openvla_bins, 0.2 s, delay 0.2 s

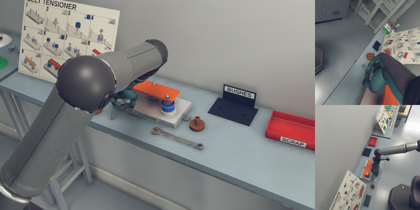R -108 7 1091, 6 77 64, -91 -22 35, 3, tips 18 34 106, 18 58 108, 7 45 63, -10 42 56, -21 42 51. Base. Camera 1641, -6 -77 -64

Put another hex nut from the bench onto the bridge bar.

157 109 148 129 142 140 0 128 128 128 128 128 128 128 128 128 128 128 128 128 128 128 128 128 128
